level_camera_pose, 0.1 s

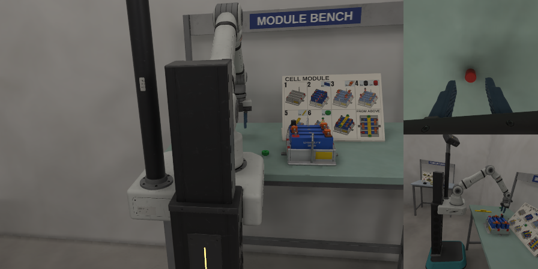R 146 472 1551, 0 100 0, 100 0 -5, 42. Base. Camera 532, -2 31 95, 100 6 0
R537618638500600500600500495042 B500500500

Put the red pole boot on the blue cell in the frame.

R537619638500600500600500495042
